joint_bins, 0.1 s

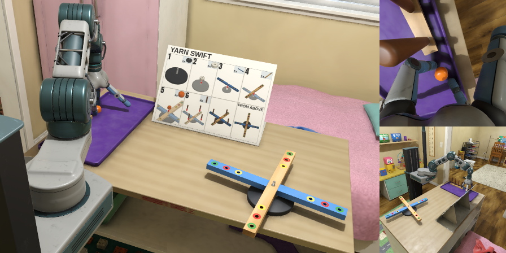R joints -20 -3 51 78 0 51 0, 652 243 26, 0 0 -100, 92 39 0, 44, tips 0 -32 158, 124 0 138, 0 31 158, -124 0 138. Torso joints 584. Base. Camera -529 -485 773, 82 24 -51, 32 -95 7

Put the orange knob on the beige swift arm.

128 128 128 128 128 128 128 67 128 130 128 128 128 128 128 126 128 128 128 128 128 128 128 128
